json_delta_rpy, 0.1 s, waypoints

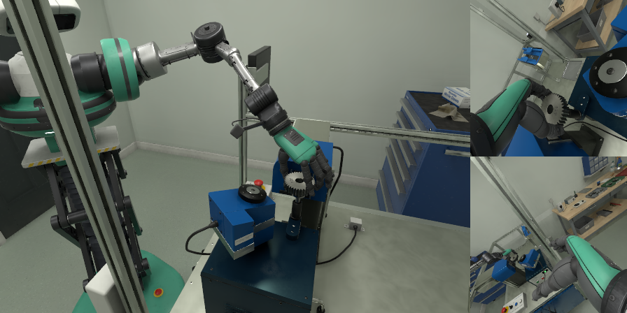R 438 -37 1373, -11 88 -46, 99 8 -7, 96, tips 15 -12 123, 21 106 124, 4 106 125, -13 107 122, -28 104 102. L 554 530 1112, 2 24 -97, -97 -21 -8, 69, tips 19 -1 124, 24 -86 129, 2 -82 130, -13 -107 122, -28 -104 102. Camera 963 162 1491, -79 37 -50, 43 90 -2

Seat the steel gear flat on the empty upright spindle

{"right": {"position": {"x": 0.5, "y": 0.7, "z": -0.3}, "rotation": {"roll": -0.1, "pitch": 0.0, "yaw": 0.0}}, "left": {"position": {"x": -1.0, "y": 0.1, "z": -12.0}, "rotation": {"roll": 0.3, "pitch": 0.5, "yaw": 0.1}, "grip": 0.56, "thumb": {"thumb_x": 0.1, "thumb_y": -30.3, "thumb_z": -3.2}, "index": {"index_x": -1.4, "index_y": 14.3, "index_z": 0.9}, "middle": {"middle_x": 1.5, "middle_y": 13.3, "middle_z": -2.2}}}
